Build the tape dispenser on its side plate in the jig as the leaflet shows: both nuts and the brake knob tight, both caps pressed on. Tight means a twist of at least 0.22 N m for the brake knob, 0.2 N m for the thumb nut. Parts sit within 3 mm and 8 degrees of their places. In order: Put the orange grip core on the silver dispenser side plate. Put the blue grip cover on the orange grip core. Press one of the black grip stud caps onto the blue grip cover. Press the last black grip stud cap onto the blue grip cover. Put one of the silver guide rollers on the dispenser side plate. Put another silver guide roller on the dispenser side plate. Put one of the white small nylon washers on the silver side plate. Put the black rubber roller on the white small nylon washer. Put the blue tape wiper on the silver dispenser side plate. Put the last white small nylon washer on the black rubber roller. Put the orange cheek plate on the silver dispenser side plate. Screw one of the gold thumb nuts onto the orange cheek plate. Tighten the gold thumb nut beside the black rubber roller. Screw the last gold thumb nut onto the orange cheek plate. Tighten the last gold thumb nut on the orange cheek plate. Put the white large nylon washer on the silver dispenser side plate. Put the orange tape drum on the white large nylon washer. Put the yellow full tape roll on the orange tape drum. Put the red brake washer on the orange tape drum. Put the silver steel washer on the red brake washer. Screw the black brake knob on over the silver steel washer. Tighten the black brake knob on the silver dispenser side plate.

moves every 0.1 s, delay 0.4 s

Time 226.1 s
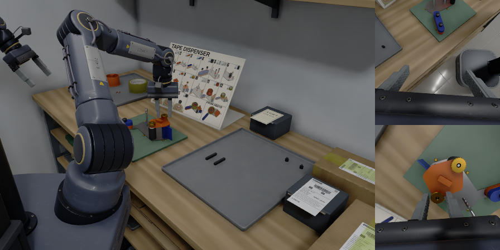C528 R477630511500600500400500492032e427540458 L363597519557582496493500400110e315532446

R501500499500446500500e520489495
R500500499500445500500e520490495
R500499499500445501500e520491495
R500499499500445501500
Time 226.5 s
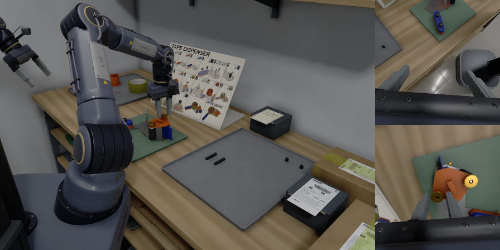C528 R477630510500600500435500424032e433535455 L363597519557582496493500400110e315532446

R500499499500445500500
R499499499500446500500
R500499499500445500500
R501499499500445500500
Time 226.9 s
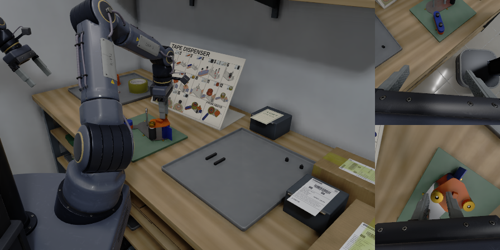C528 R477630510500600500510500400032e442531453 L363597519557582496493500400110e315532446

R501499499500445500500
R500499499500444500500e517498497
R500499500500445500500
R500500499500445500500
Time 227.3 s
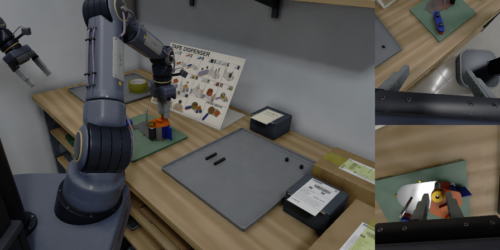C528 R477630510500600500571500429032e451528450 L363597519557582496493500400110e315532446

R500500499500446500500
R500500499500444500500
R501499499500445500500
R501499498500445500500
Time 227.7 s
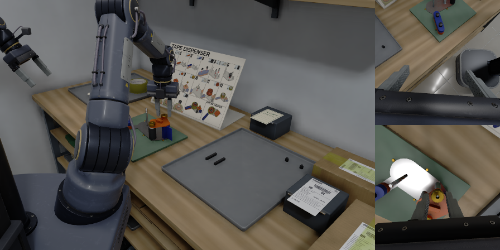C528 R477630511500600500599500510032e459527448 L363597519557582496493500400110e315532446

R500499498500445500500e514501498
R500500499500444500500e513502499
R500500499500445501500e514503499
R500500499500445500500
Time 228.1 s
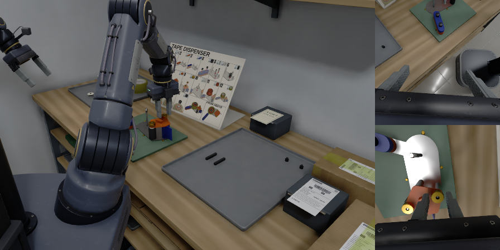C528 R477630510500600500562500578032e466527446 L363597519557582496493500400110e315532446

R500499499500445500500
R499499499500445500500
R500499500500447500500
R499501500500449500500
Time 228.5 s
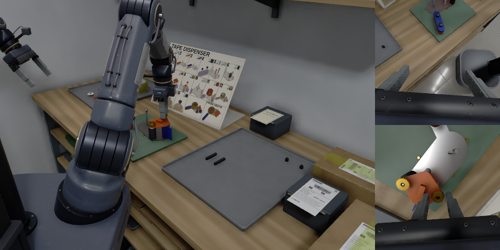C528 R477630510500600500487500599032e472528445 L363597519557582496493500400110e315532446

R500503500500455500500
R500504499500468501500
R501503499500482501500
R500502499500492500500
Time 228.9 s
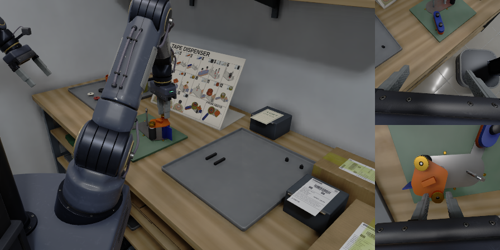C528 R477630510501600500428501569032e478529444 L363597519557582496493500400110e315532446

R500500499501498500480
hold
hold
hold
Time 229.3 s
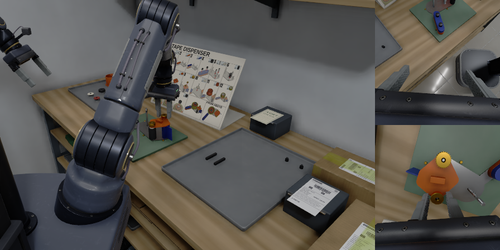C528 R477632511500600500406500535032e481531445 L363597519557582496493500400110e315532446

hold
hold
hold
hold
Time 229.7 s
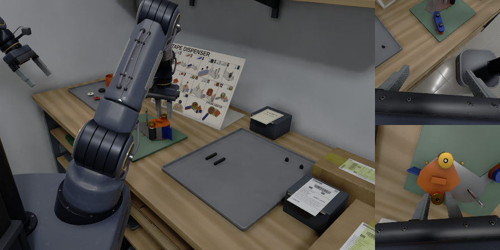C528 R477632510500600500406500534024e481530444 L363597519557582496493500400110e315532446

hold
hold
R500499500
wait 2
R500499500500509500500
R499499500500519500500
R499499500500530500500
R500499499500538500500e487497504
R500499499500542500500
R500499499500543500500
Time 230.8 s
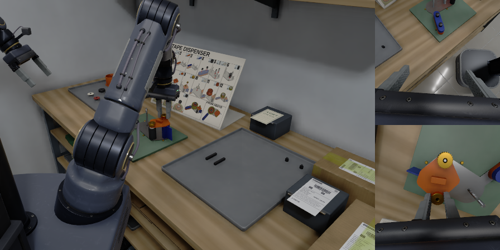C528 R477632511500600500411500546024e480530445 L363597519557582496493500400110e315532446

R500499500500543500500
R499499500500543500500
R499499500500543500500
R500499500500544500500
